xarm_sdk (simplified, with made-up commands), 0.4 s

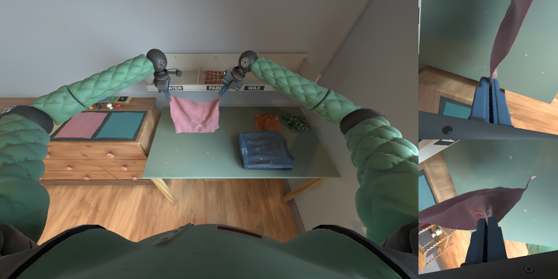R 826 -68 1155, 7 52 -85, -2 -85 -52, 2. L 825 236 1136, 13 1 -99, -99 -5 -13, 2. Base. Head 0 52. Camera 143 1 1620, 61 0 -79, 0 -100 0
right.set_servo_cartesian([825.6, -68.2, 1154.6, -148.5, -2.8, -3.0])
right.set_gripper_position(16)
left.set_servo_cartesian([824.8, 236.1, 1136.0, -172.4, 0.3, -87.2])
left.set_gripper_position(13)
base.move(0.0, 0.0, 0.0)
head.move(0.0, 51.9)

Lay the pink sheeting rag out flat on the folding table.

right.set_servo_cartesian([828.0, -70.1, 1130.5, -147.0, -5.1, -0.5])
right.set_gripper_position(11)
left.set_servo_cartesian([829.3, 238.6, 1133.3, -175.0, 3.9, -89.2])
left.set_gripper_position(0)
